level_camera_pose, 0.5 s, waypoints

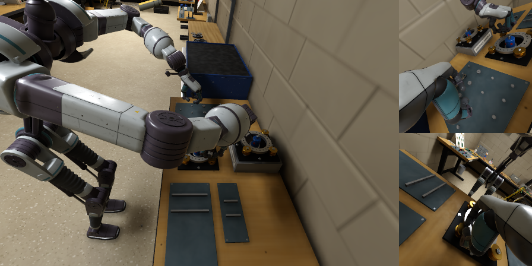R 118 702 622, 0 100 -1, -99 0 -13, 0, tips 25 44 132, 27 71 135, 9 54 88. L 7 650 1003, 0 100 0, -93 0 38, 9, tips 24 -37 133, 27 -79 135, 8 -54 93. Base. Camera 1554, 6 66 75, 100 -8 0
R529675405500600499401500487000t500500500i500500500m500500500 L502663501500600500407500538009t500500500i500500500m500500500 B500500500

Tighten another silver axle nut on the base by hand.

R531675405499600499445500583000t501506497i502491496m500500493 L502662501500600500407500538009t500501500i500499500
